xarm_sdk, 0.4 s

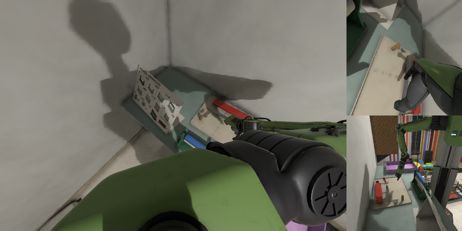R 237 -434 139, -16 -36 -92, 96 15 -23, 41, tips 15 8 124, 15 85 125, 6 44 75, -10 40 66. Base. Camera 110 -19 817, 42 -13 -90, -29 -96 0
arm.set_servo_cartesian([237.5, -433.9, 139.2, -166.1, 18.7, 103.1])
arm.set_gripper_position(364)
arm.move_thumb(15.2, 8.1, 124.0)
arm.move_index(15.4, 84.7, 125.1)
arm.move_middle(6.1, 43.7, 74.7)
arm.move_ring(-9.8, 40.0, 66.0)
base.move(0.0, 0.0, 0.0)

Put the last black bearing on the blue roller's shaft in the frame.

arm.set_servo_cartesian([242.7, -533.0, 122.7, -166.2, 26.5, 96.8])
arm.set_gripper_position(363)
arm.move_thumb(15.2, 8.8, 123.9)
arm.move_index(15.4, 84.9, 125.1)
arm.move_middle(6.1, 43.7, 74.6)
arm.move_ring(-9.8, 40.2, 66.6)
